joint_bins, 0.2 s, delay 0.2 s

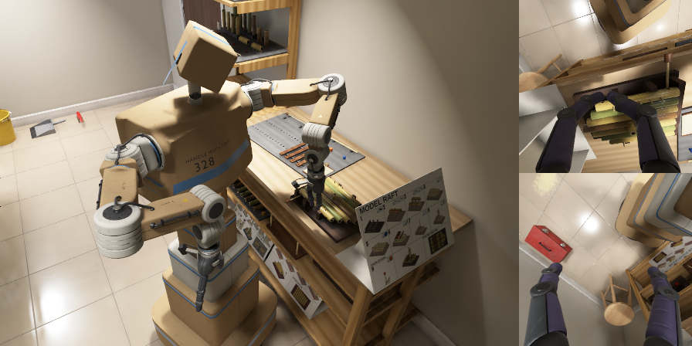R joints 102 41 -103 124 -83 5 62, 317 -275 143, -4 -4 -100, -35 94 -3, 126, tips 0 -74 146, 0 74 147. L joints 107 24 -115 111 -71 5 143, 366 215 128, 2 6 -100, -85 53 1, 3, tips 0 10 146, 0 -10 147. Torso joints 528. Base. Camera 804 -677 1010, -49 63 -60, 79 62 1

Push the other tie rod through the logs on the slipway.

128 127 128 124 128 128 125 255 128 128 128 128 128 128 127 127 127 125 128 129 125 6 128 128 128 128 128 128 128 98 113 143
